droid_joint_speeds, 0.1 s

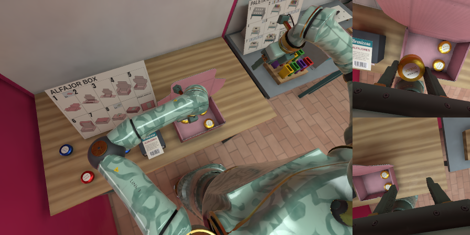R joints 84 52 -58 114 135 -138 109, 462 -258 1141, 21 0 -98, 0 -100 0, 66. L joints 86 29 -87 115 110 -111 121, 418 85 1003, 14 0 -99, -1 -100 0, 55. Torso joints 369. Base. Camera 212 239 1636, 32 -17 -93, -39 -92 3

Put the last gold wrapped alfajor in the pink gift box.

[0.04, -0.01, -0.02, 0.01, 0.02, -0.01, 0.03, 0.40, -0.46, -0.25, -0.09, -0.16, -0.59, 0.17, -0.11, 0.53, -0.004, 0.000, 0.000, 0.00]
